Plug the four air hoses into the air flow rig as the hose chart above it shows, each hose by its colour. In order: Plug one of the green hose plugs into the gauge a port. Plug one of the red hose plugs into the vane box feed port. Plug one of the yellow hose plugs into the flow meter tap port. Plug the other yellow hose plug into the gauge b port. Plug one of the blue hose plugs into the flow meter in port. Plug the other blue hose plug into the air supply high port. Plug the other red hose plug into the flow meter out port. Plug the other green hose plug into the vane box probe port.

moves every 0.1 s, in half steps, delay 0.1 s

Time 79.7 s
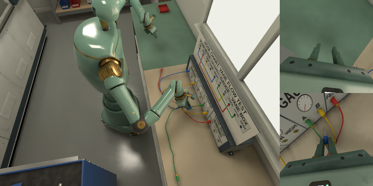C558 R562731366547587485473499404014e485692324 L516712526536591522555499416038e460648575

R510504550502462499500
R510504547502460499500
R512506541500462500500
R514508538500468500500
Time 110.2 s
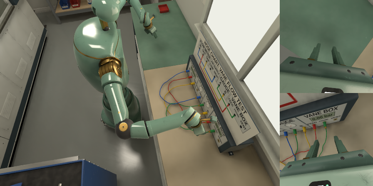C558 R569710322547588507516499401050e471666309 L516712526536591522555499417038e460648575

done
